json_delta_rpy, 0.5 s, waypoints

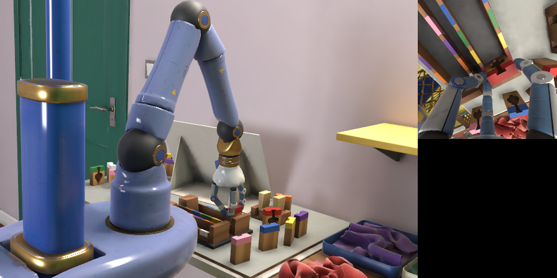R 407 24 85, 10 4 -99, 52 -85 2, 34, tips 0 -8 146, 52 30 149, -7 4 147. Base. Camera -627 -831 574, 72 66 -20, 68 -73 6

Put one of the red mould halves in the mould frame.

{"arm": {"position": {"x": 0.1, "y": 0.1, "z": -2.0}, "rotation": {"roll": 0.0, "pitch": 0.1, "yaw": 0.1}, "grip": 0.37, "thumb": {"thumb_x": 0.0, "thumb_y": -9.9, "thumb_z": 1.9}, "index": {"index_x": 9.9, "index_y": 5.6, "index_z": -1.9}, "middle": {"middle_x": -5.3, "middle_y": 3.0, "middle_z": -0.2}}, "base": {"forward": 0.0, "left": -0.1, "turn_left": 0.0}}
